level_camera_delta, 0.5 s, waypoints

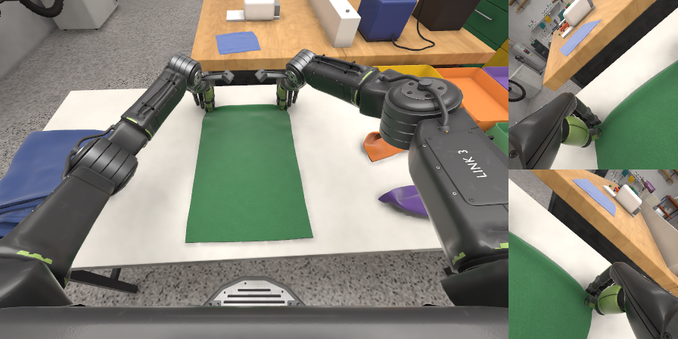R 96 490 619, 0 100 0, -9 0 100, 0, tips 16 38 126, 23 54 127, 4 53 127, -13 47 121, -28 48 110. L -153 490 610, 0 100 1, -1 1 -100, 0, tips 15 -37 125, 22 -52 126, 4 -51 127, -13 -47 122, -27 -49 110. Base. Head 0 55. Camera 508, 0 82 57, 100 0 0

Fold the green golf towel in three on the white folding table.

R499474493499499500499t500520493i498487495m501493497r500501500l500501500 L501472492499500500501t502481494i498513495m500507496r500500500l500499500
